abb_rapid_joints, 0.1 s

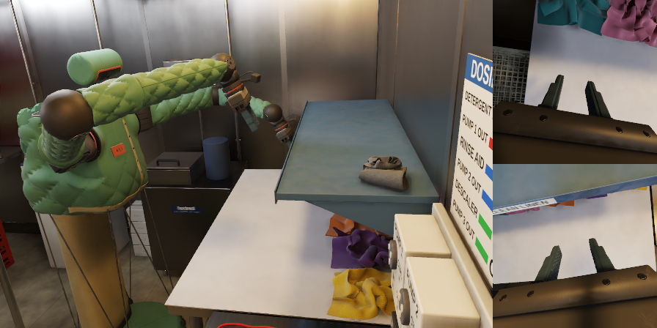R joints 122 44 -100 113 -86 79 -119, 748 -121 1317, 42 9 -90, 15 -99 -2, 48. L joints 91 72 -94 114 69 -63 46, 778 434 1039, 50 -4 -87, -2 -100 4, 38. Torso joints 705. Base. Camera 1104 -1337 1646, -29 89 -34, 96 28 -8
T_ROB_R: MoveAbsJ [121.6,43.7,-99.6,112.6,-85.9,78.7,-119.1], vmax, fine, tool0;
T_ROB_R: g_MoveTo 47.9;
T_ROB_L: MoveAbsJ [90.7,72.4,-94.0,114.3,68.8,-63.2,46.5], vmax, fine, tool0;
T_ROB_L: g_MoveTo 38.0;
Set_torso [705.0];
Set_base [0.0,0.0,0.0];

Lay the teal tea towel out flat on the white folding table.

T_ROB_R: MoveAbsJ [120.1,42.0,-99.7,115.8,-88.4,76.2,-114.8], vmax, fine, tool0;
T_ROB_R: g_MoveTo 50.9;
T_ROB_L: MoveAbsJ [90.2,72.7,-94.0,113.5,68.9,-62.1,45.7], vmax, fine, tool0;
Set_torso [706.1];
Set_base [-0.2,0.0,0.0];
